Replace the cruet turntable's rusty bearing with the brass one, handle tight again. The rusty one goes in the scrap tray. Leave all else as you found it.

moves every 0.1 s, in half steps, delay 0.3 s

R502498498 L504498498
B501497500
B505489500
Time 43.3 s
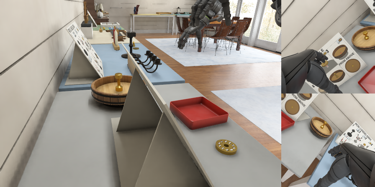C524 R559545493500600500403501476081t513490603i518589604m503589605r489590602l476588586e631449516 L544510386500600500597500525080t513510603i518411604m503410605r489410602l476412586e618475335

B511478500
B516467500
B519458500
B523450500
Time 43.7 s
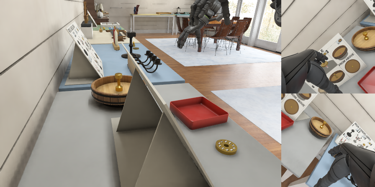C524 R556545496500600501403500476081t513490603i518589604m503589605r489590602l476588586e627449520 L542509388499600501597500525080t513510603i518411604m503410605r489410602l476412586e615475339

L502498504 B525445500
B527443500
B527442500
B526443500
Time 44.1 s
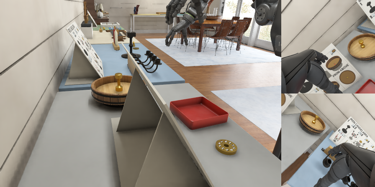C524 R539545517501600500403501476081t513490603i518589604m503589605r489590602l476588586e613449537 L524510410500600500597500525080t513510603i518411604m503410605r489410602l476412586e600475357

B524447500
B522453499
B519460499
B514469500
